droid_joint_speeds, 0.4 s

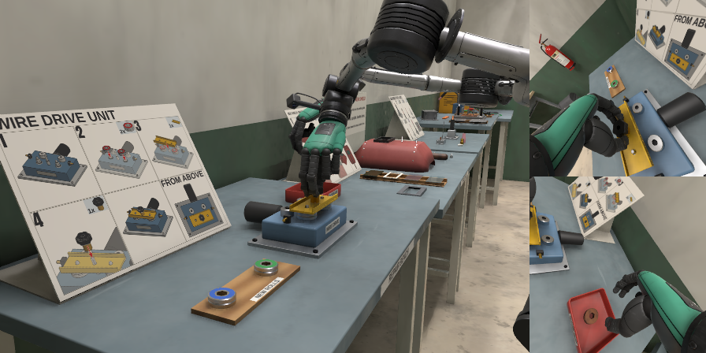R joints 97 19 -80 54 92 -61 -15, 680 -37 139, 0 0 -100, 67 74 0, 46, tips 15 16 125, 24 78 126, 6 77 126, -10 41 66, -21 39 59. L joints 120 28 -120 87 94 -106 152, 523 213 102, 0 0 -100, 19 -98 0, 29, tips 15 -24 125, 24 -69 126, 6 -68 126, -10 -40 66, -21 -39 59. Torso joints 230. Base. Camera 57 1016 319, 58 -79 -20, -80 -59 0

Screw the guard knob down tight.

[-0.01, -0.01, 0.00, -0.01, 0.00, 0.00, -0.01, 0.51, 0.000, 0.000, 0.000, 0.000, 0.000, 0.000, 0.000, 0.000, 0.000, 0.000, 0.000, 0.000, 0.000, 0.000, 0.000, 0.25, 0.44, -0.14, 0.82, -0.75, 0.65, -1.12, 0.91, 0.015, -0.126, -0.062, -0.006, 0.068, -0.026, -0.004, 0.067, -0.030, 0.000, 0.001, -0.010, -0.001, 0.000, -0.008, 0.003, 0.000, 0.000, 0.000]
